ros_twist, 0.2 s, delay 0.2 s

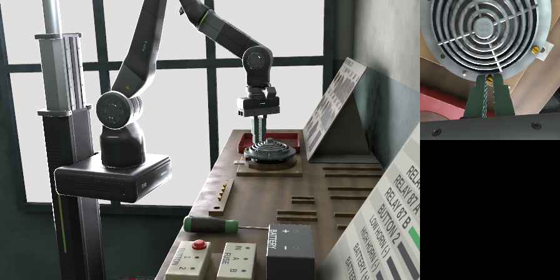R 520 -3 67, 0 0 -100, -72 -69 0, 8. Base. Camera 893 -1253 378, -38 90 -23, 93 38 -4

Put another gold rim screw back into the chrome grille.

twist: {linear: {x: 0.000, y: 0.003, z: -0.004}, angular: {x: 0.00, y: 0.00, z: 0.00}}
gripper: {position: 0.000}
cmd_vel: {linear: {x: 0.000, y: 0.000}, angular: {z: 0.00}}
